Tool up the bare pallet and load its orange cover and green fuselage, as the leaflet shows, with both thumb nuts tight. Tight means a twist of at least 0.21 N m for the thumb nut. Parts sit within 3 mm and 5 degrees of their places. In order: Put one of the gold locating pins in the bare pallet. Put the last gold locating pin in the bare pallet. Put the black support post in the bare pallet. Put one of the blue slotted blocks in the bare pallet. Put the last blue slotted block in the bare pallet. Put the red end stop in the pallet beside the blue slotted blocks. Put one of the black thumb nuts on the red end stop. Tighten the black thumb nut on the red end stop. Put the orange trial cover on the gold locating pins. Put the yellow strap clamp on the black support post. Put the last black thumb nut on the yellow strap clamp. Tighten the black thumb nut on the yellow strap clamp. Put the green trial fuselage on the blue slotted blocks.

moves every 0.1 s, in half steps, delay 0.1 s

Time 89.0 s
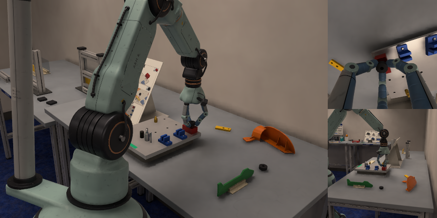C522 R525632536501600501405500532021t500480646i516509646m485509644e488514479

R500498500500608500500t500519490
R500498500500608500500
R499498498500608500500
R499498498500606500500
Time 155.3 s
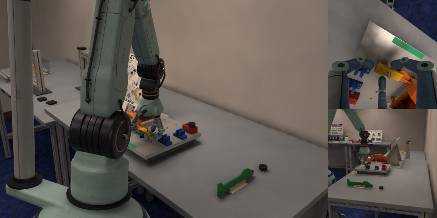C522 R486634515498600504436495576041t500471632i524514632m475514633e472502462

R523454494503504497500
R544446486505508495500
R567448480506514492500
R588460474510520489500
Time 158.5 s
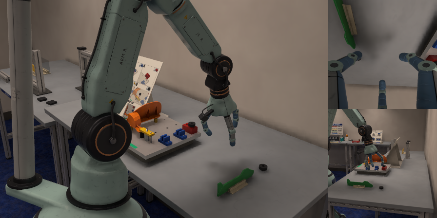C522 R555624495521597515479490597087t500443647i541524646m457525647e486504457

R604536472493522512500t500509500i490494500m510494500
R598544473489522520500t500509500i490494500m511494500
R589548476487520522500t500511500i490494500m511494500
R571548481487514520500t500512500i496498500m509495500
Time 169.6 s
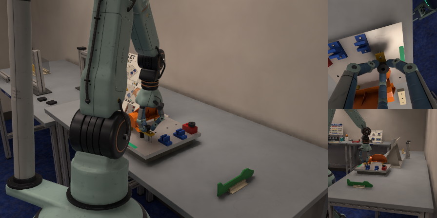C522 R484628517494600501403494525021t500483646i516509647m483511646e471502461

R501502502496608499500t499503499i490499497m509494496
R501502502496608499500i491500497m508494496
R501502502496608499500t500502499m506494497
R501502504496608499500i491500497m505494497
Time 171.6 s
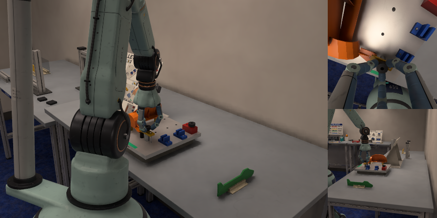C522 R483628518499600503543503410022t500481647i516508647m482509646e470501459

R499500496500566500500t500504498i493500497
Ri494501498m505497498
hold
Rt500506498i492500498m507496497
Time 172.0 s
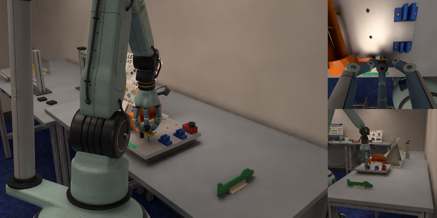C522 R484628518500600503516503401022t500481647i516508646m482509646e470501459

R498500499498500501500t500505498i493499498m506496497
Rt500501499i498500499m502499499
Rt500498500i501501500m499500500
Rt500496500i503502500m497501500
R499500498t500495500i504503500m495502500
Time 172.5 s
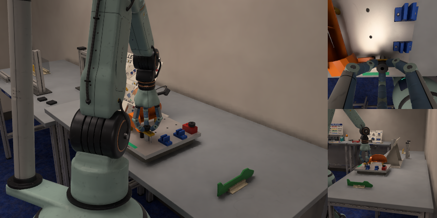C522 R483628518500600503516503401026t500479647i518509647m481510646e470501459

Rt500495500i505504500m496503501
hold
Ri502502500
R500500500500494500500
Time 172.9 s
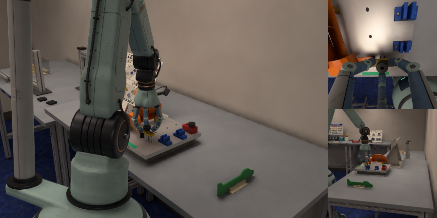C522 R483628517500600502516502401036t500474647i523512647m478512647e470501459

R500500500499456498500
R500500500499416498500
R500500500499398498500
R500500500501394498500
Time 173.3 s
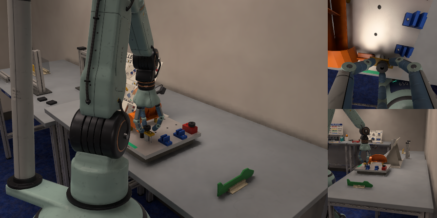C522 R483628517500600502555502416036t500474647i523513647m478513647e470501459

R500500500501394498500
R500500500499394498500
R500500500499394498500
R500500500499396498500
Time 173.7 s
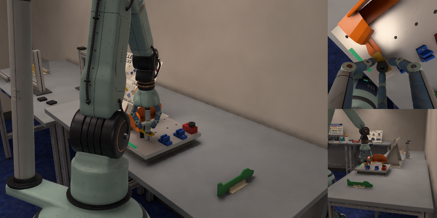C522 R483628518500600503600500490036t500474647i523513647m478513647e470501459

R500500500499394498500
R500500500499394498500
R500500500499394498500
R500500500499392498500
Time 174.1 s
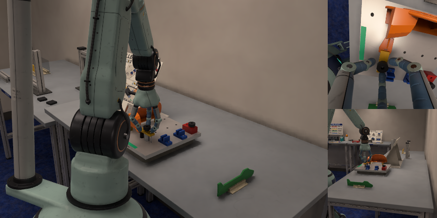C522 R483628517500600503577498564036t500474647i523513647m478513647e470501459

R500500500499392498500
R500500500499396498500
R500500500499396498500
R500500500499396498500
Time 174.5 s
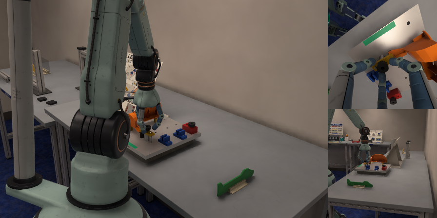C522 R483628517500600503506497600036t500474647i523513647m478513647e470501459

R500500500499394498500
R500500500499394498500
R500500500499396498500
R500500500499392498500
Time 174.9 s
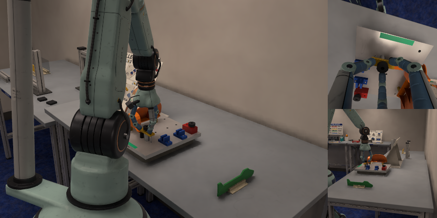C522 R483628517500600503441498581036t500474647i523513647m478513647e470501459

R500500500499394498500
R500500500501394498500
R500500500501394498500
R500500500499394498500
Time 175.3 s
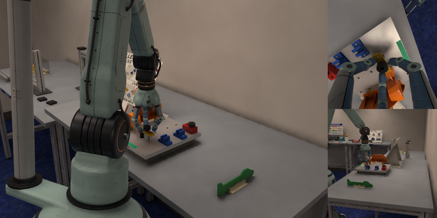C522 R483628517500600503400500503036t500474647i523513647m478513647e470501459

R500500500499396498500
R500500500499396498500
R500500500501394498500
R500500500501400498500
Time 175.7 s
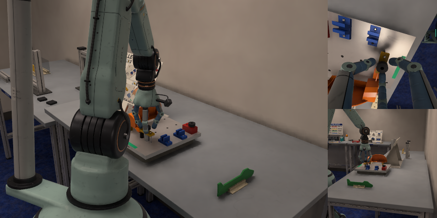C522 R483628518500600502420501439036t500474647i523513647m478513647e470501459

R500500500499438498500
R500500500500478500500
R500500500500496500500
hold
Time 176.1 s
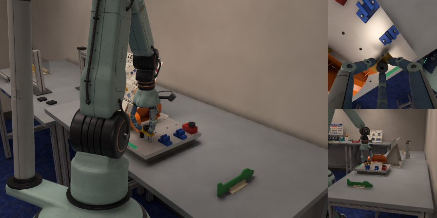C522 R483628518500600503449502414036t500474647i523513647m478513647e470501459

hold
Rt500505500i495498500m505497500
hold
Rt500505500i495497500m505497500
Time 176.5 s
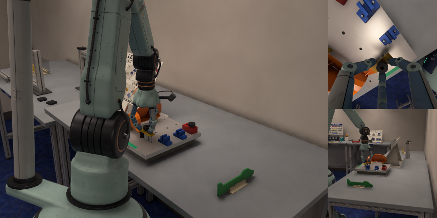C522 R483628517500600502449502414030t500477647i521512647m481511647e470501459

Rt500502499i496498498m503498498
Rt500504497i492496496m506497496
hold
R500500500500508500500
R500500500501544502500t500504499i492495497m506497498
R500500500501584502500t500505499i492496497m507496497
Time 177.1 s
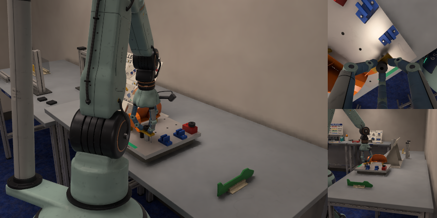C522 R483628517500600502443502418024t500479645i517510645m483510646e470501459

R500500500501604502500t500506498m507494496
R500500500501606502500i493497497m508493496
R500500500501606502500t500507497i492497496m509492495
R500500500501604502500i491496496m510491495
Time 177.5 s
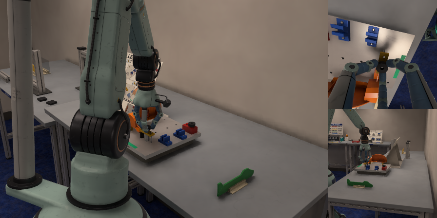C522 R483628517500600503401500488022t500480645i516509645m484510646e470501459

R500500500501608502500t500508497i490496496m511491494
R500500500501608502500t500509496i489495495m512490493
R502500499499606502500t500510496i488495494m513489492
R502500499499608504500t500510495i487494493m514489491
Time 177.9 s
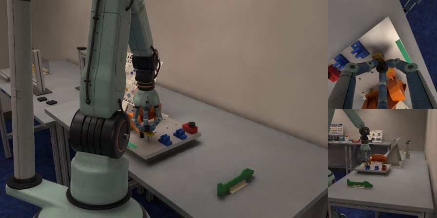C522 R483628517500600502423499564021t500481645i516509645m484510646e470501459

R502500499501608502500t500511495i486494493m515488491
R502498499501606502500i484493492m516487490
R500498500501606502500t500512494i483493491m516486489
R502500499501606502500i482492490m517485488
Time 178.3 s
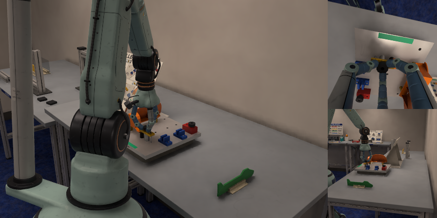C522 R483628518500600503483497599021t500482645i516509645m484510645e470501459

R502500499501606502500t500513494i481492490m518485488
R502498499501606502500t500514493i480492489m519485487
R502498499501606502500t500515492i479491488m520484486
R501500498501606502500
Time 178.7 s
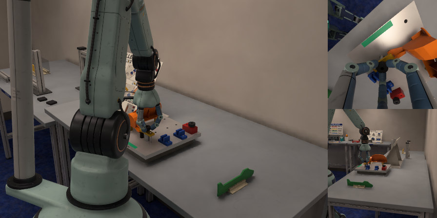C522 R483628518500600503558498581021t500481645i516509645m484510645e470501459

R501498498501608502500t500517492i477491487m521483485
R501498498501606502500
R501500498501606504500
R501500498501608504500
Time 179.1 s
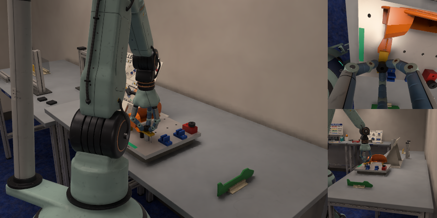C522 R483628518500600503599500514020t500481645i515508645m484509645e470501459

R499498498499606502500
R499498498499606502500
R499500498501608502500
R499500496501608502500
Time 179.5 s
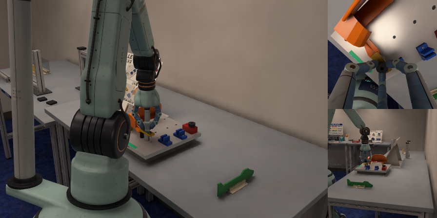C522 R484628518499600502579502439020t500481645i515508645m484509645e470501460

R499498498501608502500
R498498499499600502500
R498500499500562500500
hold
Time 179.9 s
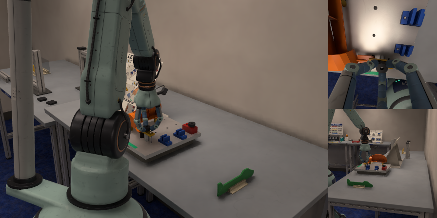C522 R484628518499600503517503401020t500481645i515508645m484509645e470501459

Rt500518490m522484484
hold
Rt500514493i483494491m517487489
Rt500505498i494498497m506495497
Rt500499500i501500500m499500500
Rt500497500i502501500m497501500
Rt500497500i502502500m497501500
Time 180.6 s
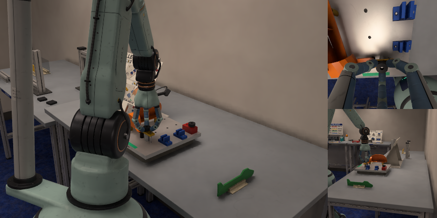C522 R483628517500600503513503401025t500479646i517509645m482510646e470501459

Rm498501500
Ri501501500
hold
R500500500500494500500
R500498500500456500500t500499500i502501500m499501500
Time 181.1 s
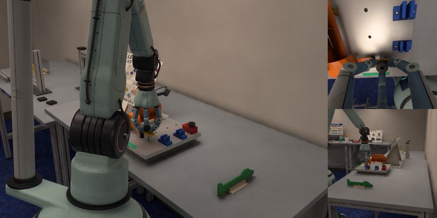C522 R483628517500600503513503401029t500477646i519510645m480511646e470501459

R500498500499416498500t500498501i503502501m498502501
R500500500499396498500t500498501
R500500500499394498500
R500500500499394498500t500499500i501501501m499501500
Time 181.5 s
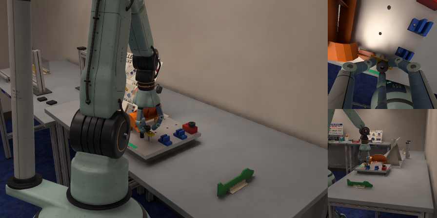C522 R483628517500600503569502427033t500475647i521512646m479512646e470501459

R500500500499394498500i501501501
R500500500499392498500
R500500500499392498500
R500500500499392498500
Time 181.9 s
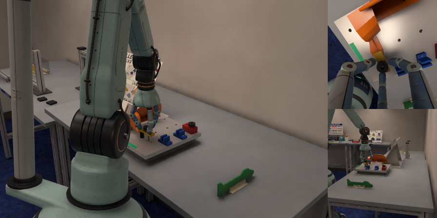C522 R483628517500600502600500509035t500474646i522513647m478513646e470501459

R500500500499394498500
R500500500499396498500
R500500500500394500500
R500500500500392500500
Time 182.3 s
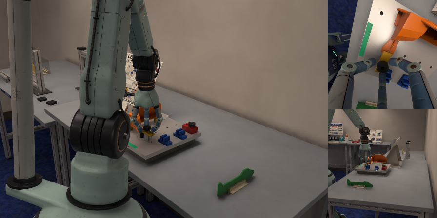C522 R483628517500600502570498571035t500474646i522513647m478513646e470501459

R500500500499394498500
R500500500501394498500
R500500500501394498500
R500500500499394498500
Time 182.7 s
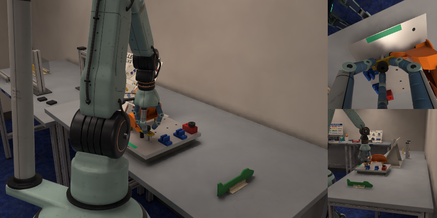C522 R483628517500600503487497599035t500474646i522513647m478513646e470501459

R500500500499394498500
R500500500499394498500
R500500500501392498500
R500500500501392498500
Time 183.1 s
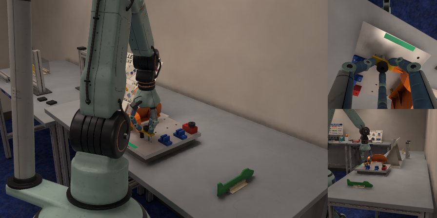C522 R483628517499600503426498567035t500474646i522513647m478513646e470501459

R502500499499394496500
R500500500499392496500
R500500500499396498500
R500500500499392498500
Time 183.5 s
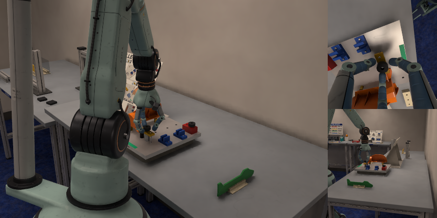C522 R483628517500600502400500493035t500474646i522513647m478513646e470501459

R500500500501394498500
R500500500501394498500
R500500500499400498500
R500502500499438498500
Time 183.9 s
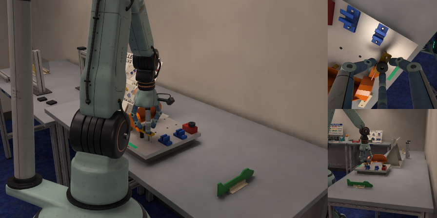C522 R483628517500600503434502424035t500474646i522513647m478513646e470501459

R500502500500476500500
R500500500
hold
Rt500505500i495497500m504498500
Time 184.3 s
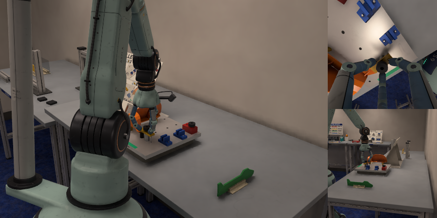C522 R483628518500600503450502413035t500474646i522513647m478513646e470501459

hold
Rt500505500i499499499m504498500
Rt500503500i500500499m504498500
Rt500505498i491494496m505497498
Rt500511495i482489492m513492493
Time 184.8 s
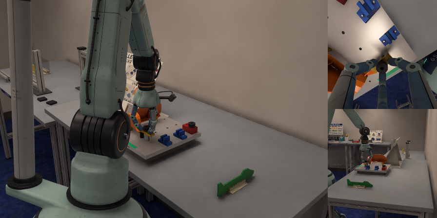C522 R483628518500600503450502413028t500479647i522513647m482511646e470501459

R500500500500508500500t500514493i477486488m517490490
R500500500500544500500t500516492i475485486m519489489
R498500501501584502500t500518491i473485484m521488487
R498500501501602502500t500519490i469487482m523486485
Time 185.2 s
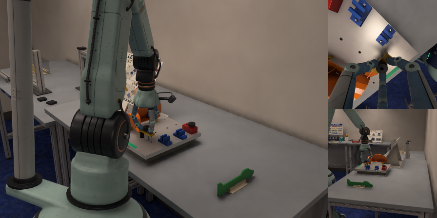C522 R483628518500600502419501442020t500482646i516506645m485511645e470501460

R500498500501604502500i468491482m522485485
R500498500501606502500i478494488m520484486
R500498500501606502500t500517491i478494489m519484486
R500498500501608502500
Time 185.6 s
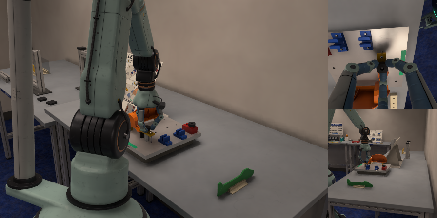C522 R483628517500600502400500509020t500482645i516507645m485511645e470501460

R500498500501606502500
R500498500501608502500t500516492i479494489m518483487
R500498500501606502500t500515492i479495489
R500500500501606504500i478495489m518482487
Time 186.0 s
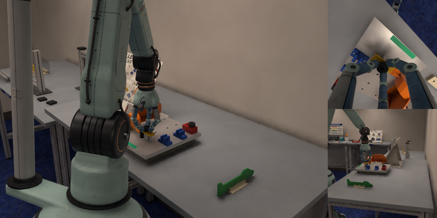C522 R483628517500600502444498583020t500483645i516508645m484511645e470501459

R501500502501608504500
R501500502501608502500t500512494i481497491m515483488
R502498501501606502500t500514493i479495490m517482487
R502498499501606502500t500516492i478494488m519482485
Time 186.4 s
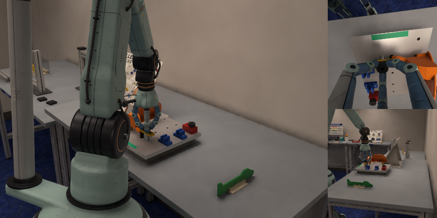C522 R483628518500600503511497599021t500482645i515508645m484510645e470501459

R502498499501606502500m520482485
R502498499501606502500i478494488
R504500499501608502500
R504500499501608502500
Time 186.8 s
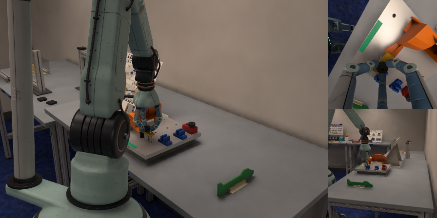C522 R483629518500600503580498560020t500482645i515508645m484510645e470501460

R501498498499606502500
R501498498499606502500
R501500498501606502500i479495489m519482485
R501500496501608502500
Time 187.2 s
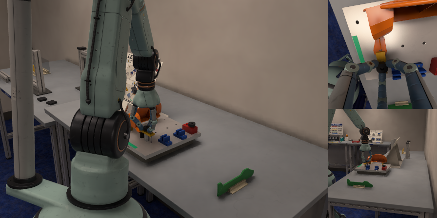C522 R483629518500600503597501475020t500482645i515508645m483509645e470502460

R501498496501606502500
R501498496501606502500
R499500496501606502500i480496490m520482485
R499500496499606502500
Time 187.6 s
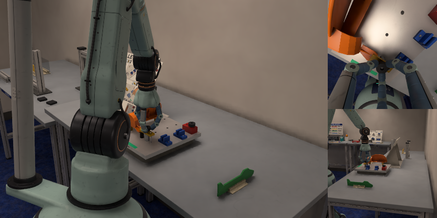C522 R484629518500600503557502418020t500481645i514509645m483509645e470501460

R499498496499598502500
R498498499501560502500t499517491i482495490m520484485
R498498499500522500500
Rt499516492i483492491m522486485
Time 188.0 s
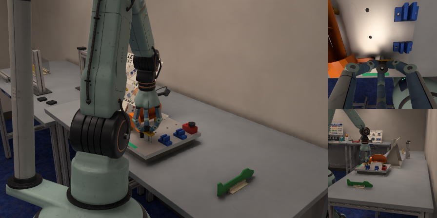C522 R484629518500600503513503401021t500482645i513511645m481506645e470501460

hold
Rt499513494i488493494m518490490
Rt500504498i496497498m506496497
Rt500499500i501501500m499500500
Rt500497500i502502500m497501500
Rt500497500i502502500m497501500
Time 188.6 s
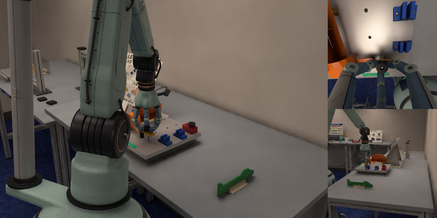C522 R483628518500600502514502401026t500479646i516512646m479507645e470501460

hold
hold
hold
R499500498500492500500i501502500
R499500498500456500500
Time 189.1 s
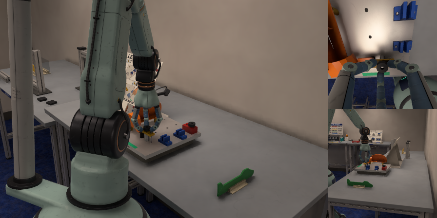C522 R483628518500600502514502401028t500477646i516512646m478507646e470501459

R500498500499416498500i501502500
R500498500499398498500t500499500i503501500m500502500
R500500500499394498500t500498501i504499501m500504501
R500500500501394498500t500498501i504499501m500504501
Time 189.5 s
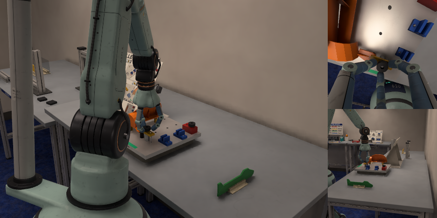C522 R483628517500600502569502427031t500477646i518514646m478508646e470501459

R500500500501392498500t500498501m500503501
R500500500499394498500i502500500
R500500500499396498500t500499500
R500500500499392498500m499501500
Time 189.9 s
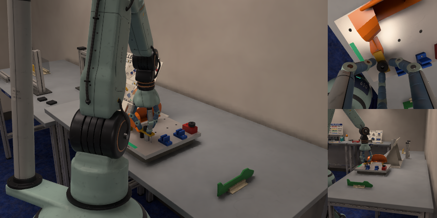C522 R483628517500600503600500499034t500475647i522513646m478512647e470501459

R502500499499392498500m500501500
R501500502499394498500
R501500502499394498500
R500500500499394498500
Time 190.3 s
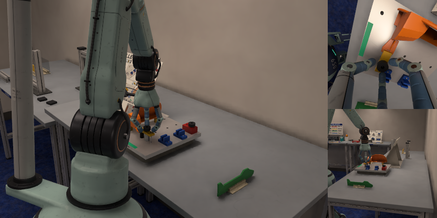C522 R483628518500600503562498579036t500474647i522513646m478513647e470501459

R499500498499394498500
R500500500499394498500
R500500500499392498500
R500500500499396498500
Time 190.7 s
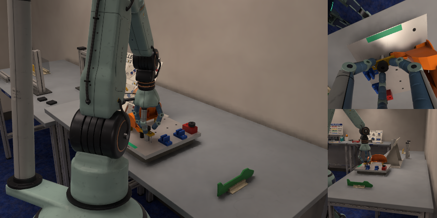C522 R483628518500600503497497600036t500474647i522513646m478513647e470501459

R500500500499392498500
R500500500499394498500
R500500500499396498500
R500500500501394498500
